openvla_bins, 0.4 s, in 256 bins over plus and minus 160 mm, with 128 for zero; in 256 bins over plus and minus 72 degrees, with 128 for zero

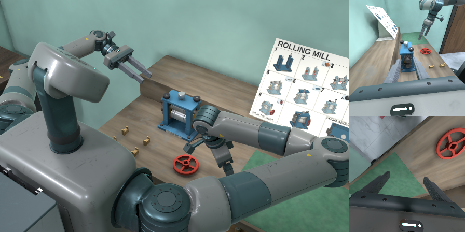R 177 187 1223, 32 67 66, -24 -62 75, 120. L -119 -156 1481, 77 61 -18, -55 49 -68, 44. Base. Camera 1008, 1 -77 -64

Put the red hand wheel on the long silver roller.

69 111 164 128 128 128 239 127 128 128 128 128 128 87 128 128 128
